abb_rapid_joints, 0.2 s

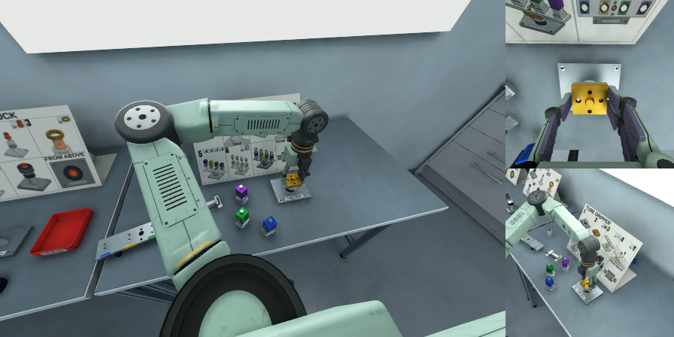R joints -27 107 87 118 74 84 -92, 575 -237 72, 0 0 -100, 1 -100 0, 55. Torso joints 618. Base. Head -12 48. Camera 232 -16 547, 66 -14 -74, -21 -98 0
MoveAbsJ [-26.6,106.8,87.3,118.4,74.1,84.3,-92.0], vmax, fine, tool0;
g_MoveTo 55.4;
Set_torso [618.5];
Set_base [0.0,0.0,0.0];
Set_head [-12.1,48.0];

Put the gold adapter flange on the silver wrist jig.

MoveAbsJ [-26.6,107.0,87.2,118.5,74.1,84.3,-92.1], vmax, fine, tool0;
g_MoveTo 43.9;
Set_head [-12.2,47.9];
